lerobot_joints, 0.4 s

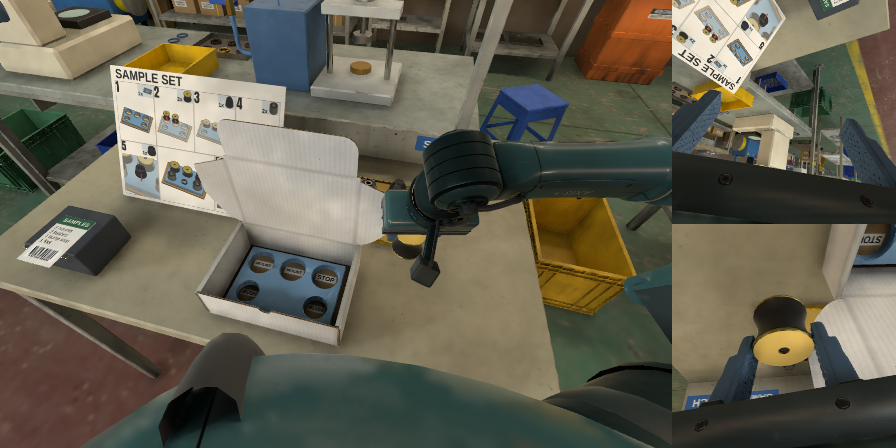R joints 70 61 -78 141 -123 97 -85, 365 -227 173, 38 -12 -92, 31 95 0, 49. L joints 119 46 -89 94 -103 93 -119, 562 263 457, 60 18 -78, -27 96 1, 110. Torso joints 442. Base. Head -17 49. Camera 104 -23 547, 63 -20 -75, -30 -96 0
{"right_j1.pos": 70.5, "right_j2.pos": 61.1, "right_j3.pos": -77.7, "right_j4.pos": 141.3, "right_j5.pos": -123.1, "right_j6.pos": 96.6, "right_j7.pos": -85.3, "right_grip.pos": 44, "left_j1.pos": 118.9, "left_j2.pos": 45.7, "left_j3.pos": -88.8, "left_j4.pos": 94.0, "left_j5.pos": -103.4, "left_j6.pos": 92.9, "left_j7.pos": -119.1, "left_grip.pos": 100, "t1.pos": 441.9, "forward.pos": 0.0, "left.pos": 0.0, "turn_left.pos": 0.0, "pan.pos": -17.2, "tilt.pos": 48.6}

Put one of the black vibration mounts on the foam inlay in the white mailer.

{"right_j1.pos": 71.9, "right_j2.pos": 42.8, "right_j3.pos": -83.3, "right_j4.pos": 134.2, "right_j5.pos": -125.2, "right_j6.pos": 103.9, "right_j7.pos": -68.8, "right_grip.pos": 35, "left_j1.pos": 118.8, "left_j2.pos": 45.9, "left_j3.pos": -88.8, "left_j4.pos": 94.2, "left_j5.pos": -103.4, "left_j6.pos": 92.8, "left_j7.pos": -119.0, "left_grip.pos": 100, "t1.pos": 443.1, "forward.pos": -0.1, "left.pos": 0.3, "turn_left.pos": 0.0, "pan.pos": -17.2, "tilt.pos": 48.6}
